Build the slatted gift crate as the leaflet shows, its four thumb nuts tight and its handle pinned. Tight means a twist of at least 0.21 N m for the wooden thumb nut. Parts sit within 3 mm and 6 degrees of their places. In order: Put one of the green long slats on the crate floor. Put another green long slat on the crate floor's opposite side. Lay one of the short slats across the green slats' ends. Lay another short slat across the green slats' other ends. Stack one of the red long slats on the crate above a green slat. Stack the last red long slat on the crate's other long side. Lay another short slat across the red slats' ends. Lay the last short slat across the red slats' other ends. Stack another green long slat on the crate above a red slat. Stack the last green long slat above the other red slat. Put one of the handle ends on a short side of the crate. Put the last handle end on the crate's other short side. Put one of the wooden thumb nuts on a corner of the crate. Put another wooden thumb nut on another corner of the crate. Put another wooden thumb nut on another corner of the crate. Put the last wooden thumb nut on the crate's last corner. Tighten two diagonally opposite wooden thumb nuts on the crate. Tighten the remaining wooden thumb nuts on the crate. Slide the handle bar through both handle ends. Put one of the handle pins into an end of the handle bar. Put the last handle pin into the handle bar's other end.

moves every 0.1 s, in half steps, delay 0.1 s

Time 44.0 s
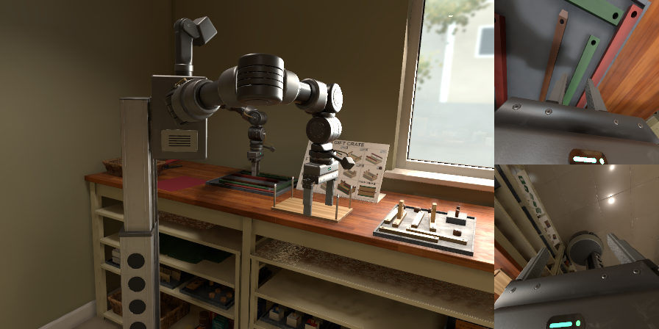C511 R547578503500600500437500422110e503494464 L511610744500600500456500410034e463510763

L494532505
L500516500
hold
hold
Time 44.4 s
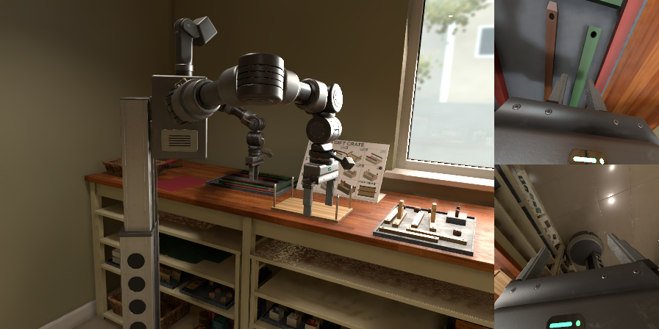C511 R547578503500600500437500422110e503494465 L510616745500600500446500416034e462513764

hold
L501498491
L502498484
L501512481
L500528486
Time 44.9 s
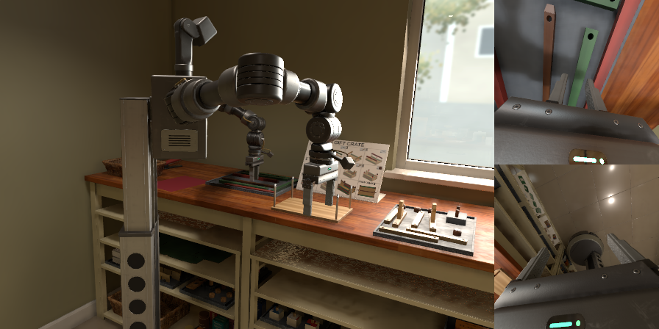C511 R547578503500600500437500422110e503494465 L510616743500600500446500416034e463513763

L500538493
L500536500498498499500
L500530500
L500524500
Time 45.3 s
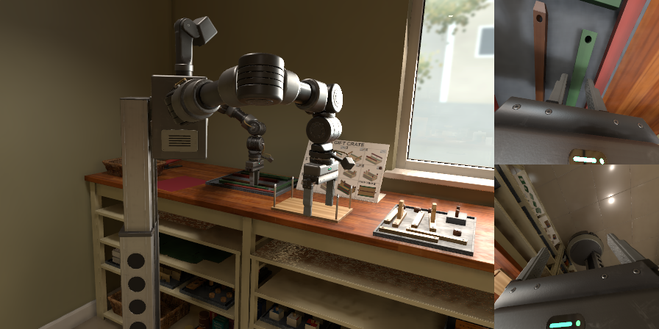C511 R547578503500600500437500422110e503494465 L510622742500600500447500415034e466516763

hold
hold
hold
L500500500500500500466
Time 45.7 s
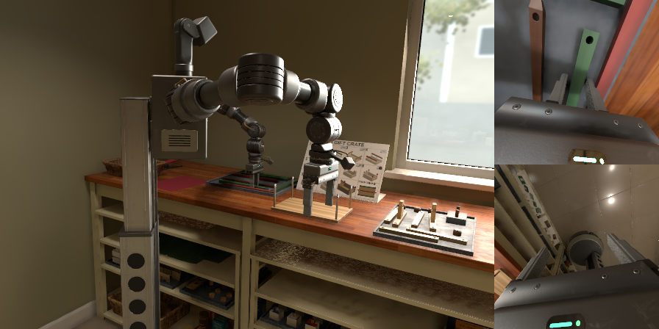C511 R547578503500600500437500422110e503494465 L510625742500600500447500415034e466517762

hold
hold
hold
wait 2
L500482500
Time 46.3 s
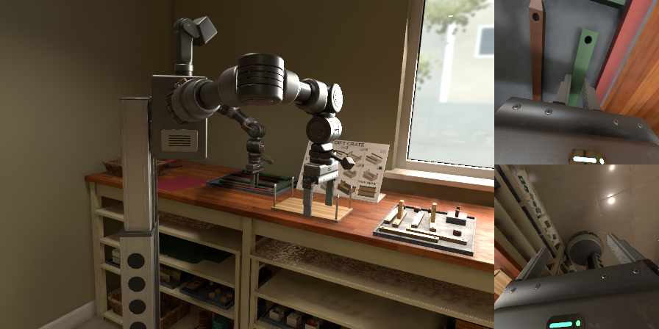C511 R547578503500600500437500422110e503494465 L510625742500600500447500415021e466517762

L504460498500494500500
L518430486500476500500
L533412472500454500500
L542416459502436501500
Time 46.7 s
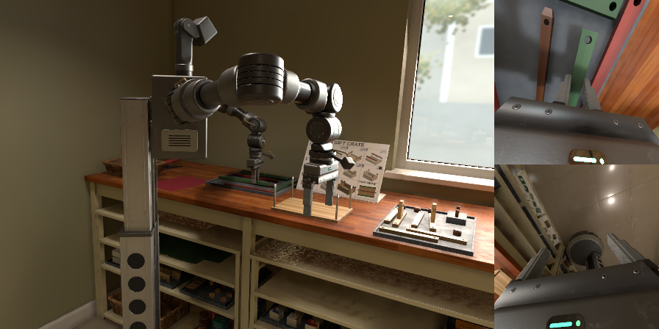C511 R547578503500600500437500422110e503494465 L511618741501600499452500412021e465515763

Re500500500 L548430451502424501500e550470485
L553448447502418501500e564472477
L557458445500416500500
L555468444499418502500
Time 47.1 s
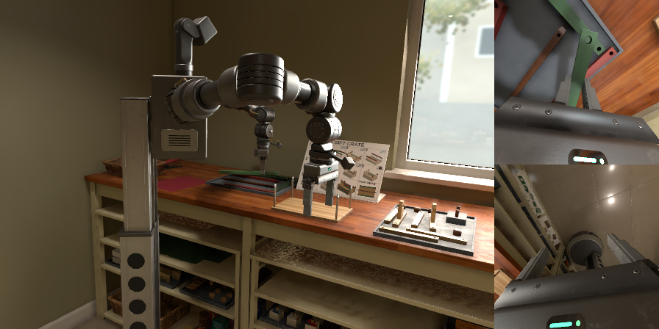C511 R547578503500600500437500422110e503494465 L521603731500600501505501400021e473509760

L555472444499418502500
L554474445500416500500
L554474445500416500500e566472459
L554476445500418500500e565470458
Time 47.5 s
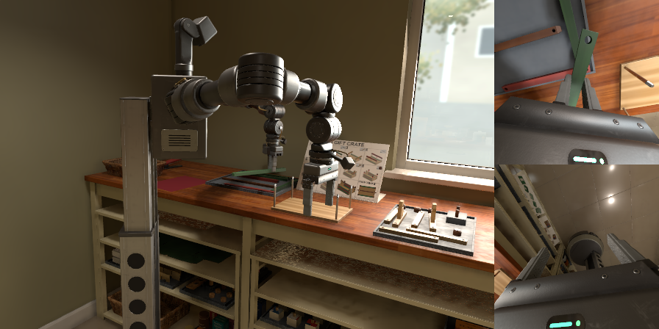C511 R547578503500600500437500422110e503494465 L532597720500600500557500418021e485507754

L556478446500418500500e563464454
L554480442500416500500e559472452
L554480442500416500500
L553478440500416500500e557486448
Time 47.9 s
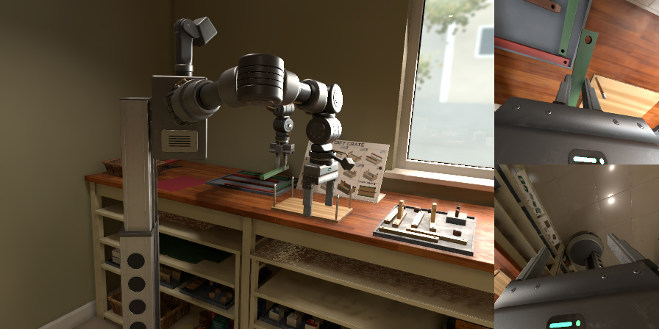C511 R547578503500600500437500422110e503494465 L543593709500600500592500460021e498501745

L552480444500416500500e554480445
L556482446500418500500e552484444
L557484448500418500500e548492443
L557488445498416499500e546492442
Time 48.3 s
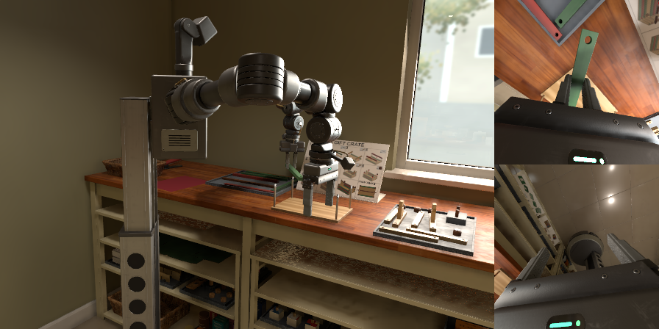C511 R547578503500600500437500422110e503494465 L553590699499600500599500515021e508498735

L554492445498416499500e544490438
L551496446500418500500
L550504447500420500500
L541516456500434500500
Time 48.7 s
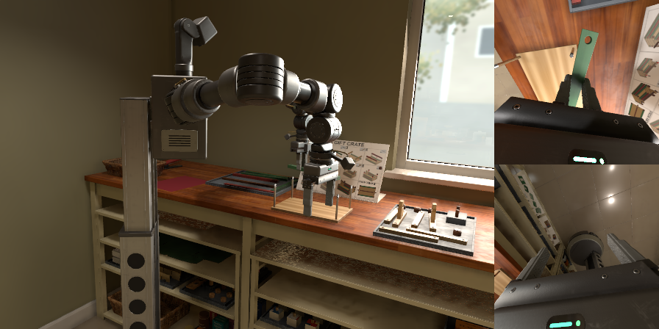C511 R547578503500600500437500422110e503494465 L564589688499600500576501565021e517497723

L531528468500452500500
L516530484500474497500
L506524495500490497500
L500516500
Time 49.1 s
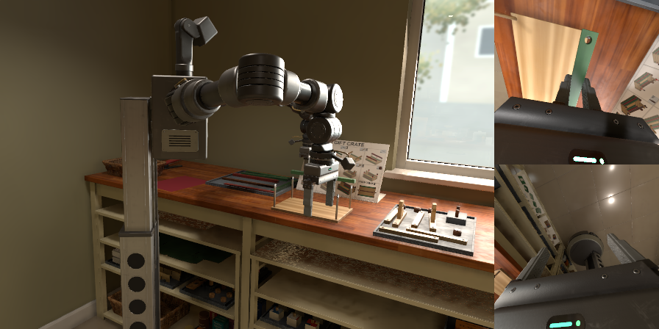C511 R547578503500600500437500422110e503494464 L569593682500600500554500584021e523502715

L498510499
L500504500500500500500
hold
hold
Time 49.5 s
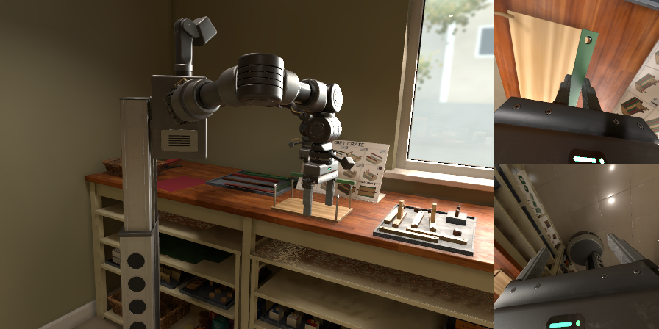C511 R547578503500600500437500422110e503494465 L569595682500600500554500584021e523504715

hold
hold
L498496506500498500500
L499494512500496500500
L499498512
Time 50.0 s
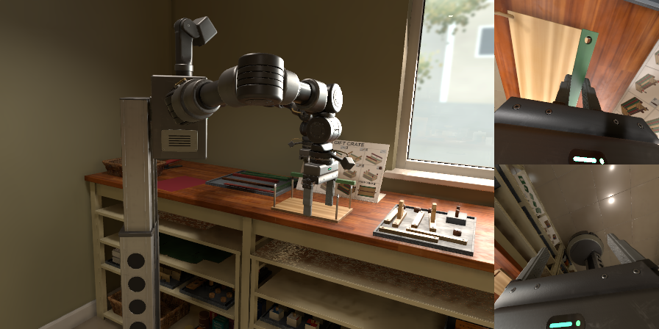C511 R547578503500600500437500422110e503494465 L569595683500600500553500584021e523504715

L498506506500500500500
hold
hold
L500500500
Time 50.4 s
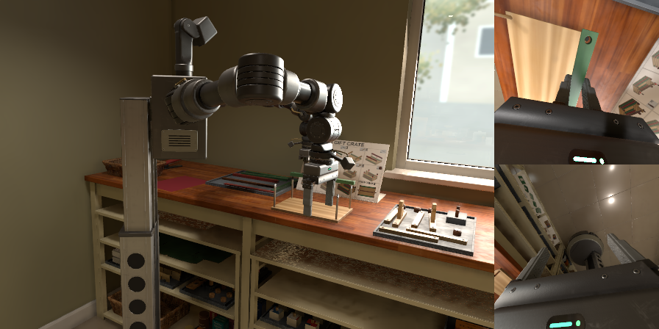C511 R547578503500600500437500422110e503494465 L569596684500600500553500585021e522504716

hold
hold
L497510500
L496518502
L496518502
